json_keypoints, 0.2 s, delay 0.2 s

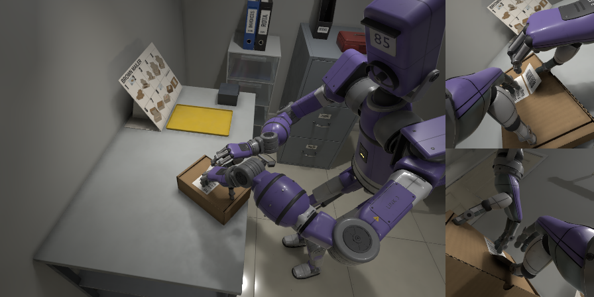R 575 -43 116, 77 9 -63, 59 30 75, 32, tips 14 22 124, 24 69 126, 6 70 126, -10 40 66. L 579 38 92, 2 -2 -100, -69 72 -3, 92, tips 15 8 124, 21 -100 125, 4 -99 125, -13 -100 122. Base. Camera 669 536 805, -13 -69 -71, -99 14 4
{"right": {"points": [483.0, -53.1, 192.3, 559.8, -50.7, 96.5, 590.5, -34.9, 135.7], "thumb": [14.4, 22.0, 123.8], "index": [24.2, 68.9, 125.7], "middle": [5.9, 69.5, 125.7], "ring": [-9.8, 40.4, 66.0]}, "left": {"points": [576.7, 40.2, 212.4, 540.2, 78.4, 90.9, 617.6, -2.9, 94.0], "thumb": [14.7, 7.7, 124.1], "index": [21.4, -100.1, 125.3], "middle": [3.9, -99.0, 124.7], "ring": [-12.6, -100.5, 121.5]}, "base": [0.0, 0.0, 0.000]}

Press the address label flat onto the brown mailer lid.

{"right": {"points": [497.0, -42.5, 197.7, 557.6, -54.8, 91.6, 593.5, -34.2, 122.3], "thumb": [15.9, 22.8, 124.8], "ring": [-9.8, 40.5, 66.0]}, "left": {"points": [577.9, 40.1, 206.1, 539.6, 79.3, 85.5, 616.9, -1.8, 86.7], "thumb": [15.2, 6.0, 124.2], "index": [21.4, -100.0, 125.3], "middle": [3.8, -101.2, 125.5], "ring": [-12.6, -100.6, 121.5]}}
